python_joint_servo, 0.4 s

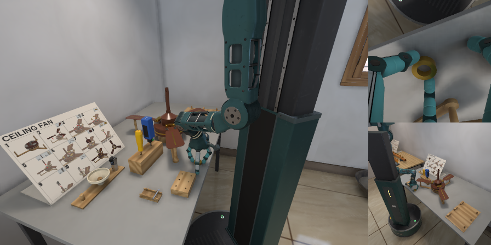R joints 66 -13 88 -36 -92 -62, 92 -184 736, 0 0 -100, 100 0 0, 67, tips 0 -25 152, 56 33 152, -31 18 153. Torso joints 776. Base. Camera 371 418 1249, -30 -86 -41, -94 34 -3
arm.servo_j([1.151, -0.228, 1.532, -0.627, -1.614, -1.080])
arm.gripper.move(0.067)
arm.move_thumb(0.000, -0.025, 0.152)
arm.move_index(0.056, 0.033, 0.152)
arm.move_middle(-0.031, 0.018, 0.153)
torso.move(0.776)
base.move(0.000, 0.000, 0.000)

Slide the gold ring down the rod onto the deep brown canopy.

arm.servo_j([1.152, -0.233, 1.565, -0.628, -1.640, -1.100])
arm.gripper.move(0.068)
arm.move_thumb(0.000, -0.027, 0.152)
arm.move_middle(-0.030, 0.017, 0.153)
